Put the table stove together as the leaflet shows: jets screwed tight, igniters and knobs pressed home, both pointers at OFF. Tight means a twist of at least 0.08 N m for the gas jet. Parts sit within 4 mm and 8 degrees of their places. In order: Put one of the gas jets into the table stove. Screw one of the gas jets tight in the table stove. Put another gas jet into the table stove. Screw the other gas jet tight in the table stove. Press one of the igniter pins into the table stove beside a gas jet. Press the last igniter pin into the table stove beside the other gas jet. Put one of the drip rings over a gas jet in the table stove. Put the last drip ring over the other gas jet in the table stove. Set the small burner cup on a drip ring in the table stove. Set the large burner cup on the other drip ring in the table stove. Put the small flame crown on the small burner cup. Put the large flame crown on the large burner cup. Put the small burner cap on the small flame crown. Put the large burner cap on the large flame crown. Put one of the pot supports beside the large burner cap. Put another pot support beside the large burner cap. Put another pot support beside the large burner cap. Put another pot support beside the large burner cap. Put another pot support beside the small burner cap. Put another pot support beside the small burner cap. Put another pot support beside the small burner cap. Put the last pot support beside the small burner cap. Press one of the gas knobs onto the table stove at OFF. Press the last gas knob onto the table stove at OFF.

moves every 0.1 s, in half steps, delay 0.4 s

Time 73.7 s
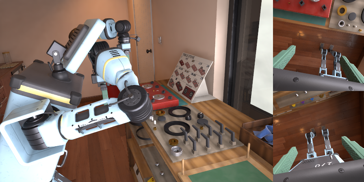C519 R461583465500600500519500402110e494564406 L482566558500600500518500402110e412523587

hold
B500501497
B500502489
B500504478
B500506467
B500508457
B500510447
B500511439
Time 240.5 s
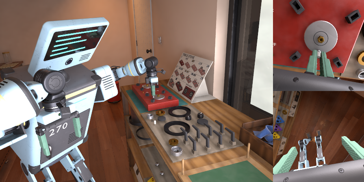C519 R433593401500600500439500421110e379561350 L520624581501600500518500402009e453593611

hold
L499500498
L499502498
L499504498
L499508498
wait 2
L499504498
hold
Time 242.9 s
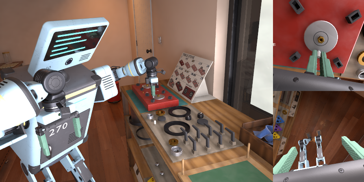C519 R433593401500600500439500421110e379561350 L520625581501600499518499402009e453593611

L504506501
hold
L504506499
L505506496
hold
L502506495
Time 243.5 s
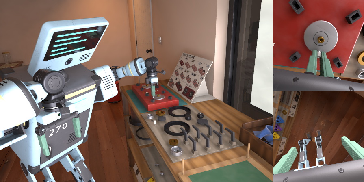C519 R433593401500600500439500421110e379561350 L520625581500600499518499402009e453593611

L503506497
L502506499
hold
L502506499
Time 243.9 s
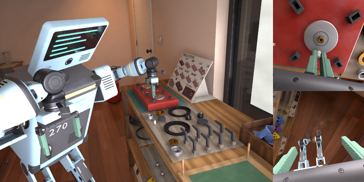C519 R433593401500600500439500421110e379561350 L520625581500600500518500402009e453593611

L502508499
L502508499
L500508500
L500510500501500502500
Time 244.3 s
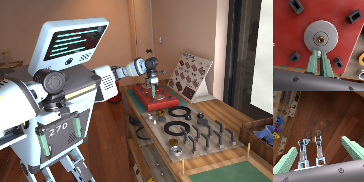C519 R433593401500600500439500421110e379561350 L520625581500600500518500402009e453593611

L500512500
L500514500
L501514502
L501516502
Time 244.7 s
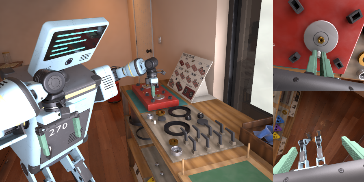C519 R433593401500600500439500421110e379560350 L520625581501600500518500402009e453593611

L501518502
hold
L499518503
hold
L503502501500500500500
hold
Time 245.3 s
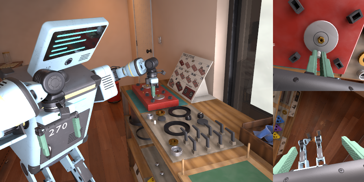C519 R433593400500600500439500421110e379561350 L520625581500600500518500402009e453593611

hold
hold
hold
hold
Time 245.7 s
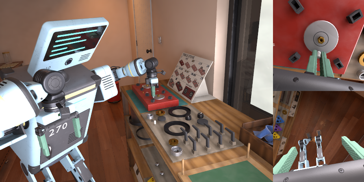C519 R433593400500600500439500421110e379561350 L520625581500600500518500402009e453593611

L501500502
hold
hold
L503500501
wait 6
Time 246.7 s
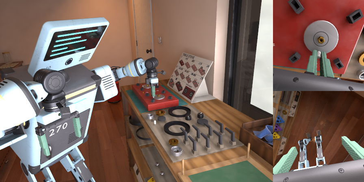C519 R433593401500600500439500421110e379560350 L520625581500600500518500402009e453593611

L501498502
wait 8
L500498500500500500514
L500498500500500500512
hold
hold
hold
hold
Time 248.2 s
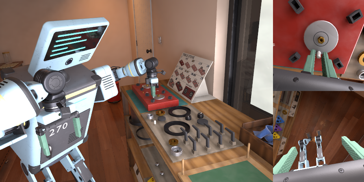C519 R433593401500600500439500421110e379560350 L520625581500600500518499402021e453593611

L501486502
L500470500
L502454487
L499446468500502500500
L496460442500506500500
L494480417501508502500
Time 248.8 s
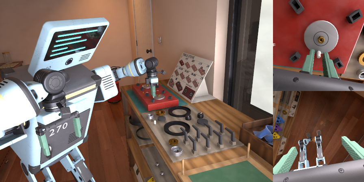C519 R433593401500600500439500421110e379561350 L520623582500600500518500402021e454593611

L492496405501508502500
L492502405500506500500e550482486
L494504406500506500500
L496506406500508500500
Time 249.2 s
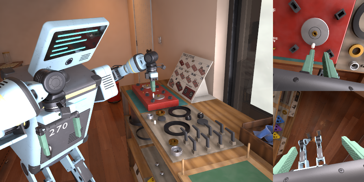C519 R433593401500600500439500421110e379561350 L520614572501600500515500401021e462591610

L496508406498508501500
L496506406498508501500
L497504408498508501500
L499504407500508500500
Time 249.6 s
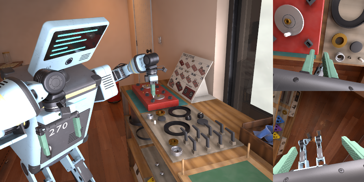C519 R433593401500600500439500421110e379560350 L518614552500600501510501400021e474587606

L496504406500508500500
L494508406498508501500
L496526417498506501500
L497544431500504500500
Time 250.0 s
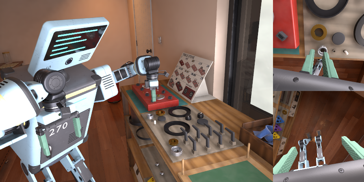C519 R433593401500600500439500421110e379560350 L517616532500600500504500400021e490583597

L500552458
L501550480497502499500
L502538495
L499524498
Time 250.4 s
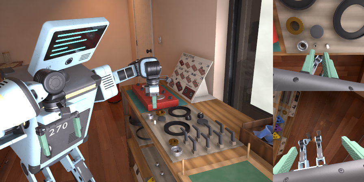C519 R433593401500600500439500421110e379560350 L516620513500600501499501400021e503579586

L499512498
hold
hold
hold
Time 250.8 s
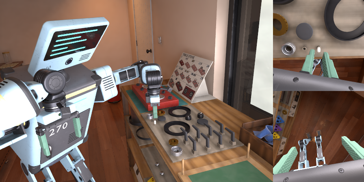C519 R433593401500600500439500421110e379560350 L516629509500600500498500400021e504579584

L499504503
L499508503
L496514501
L496518501
L496522501
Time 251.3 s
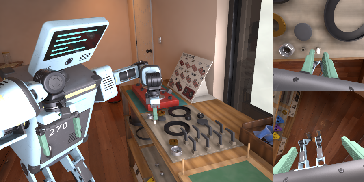C519 R433593401500600500439500421110e379560350 L516630509500600500498500400021e504580585

L498522501
L498518501
L498514501
L498510501
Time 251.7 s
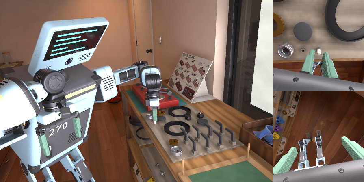C519 R433593401500600500439500421110e379560350 L516633509500600500498500400021e503580585

L498506501
hold
hold
hold
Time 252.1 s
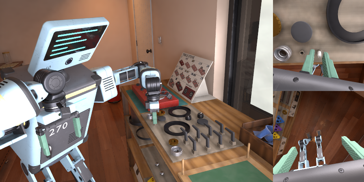C519 R433593401500600500439500421110e379560350 L515637509500600500498500400021e503581585

L503500497
L504502494500498500479
hold
L502500499
hold
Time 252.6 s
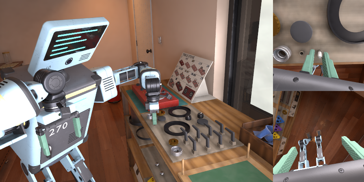C519 R433593401500600500439500421110e379560350 L515637509500600500498500400021e503581585

hold
hold
L500486500
L500468500
L502446499
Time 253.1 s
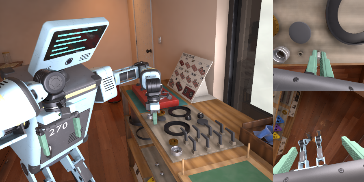C519 R433593401500600500439500421110e379560350 L516638509500600500499500400009e504581585

L503428501
L501418510
L501420521
L504440547
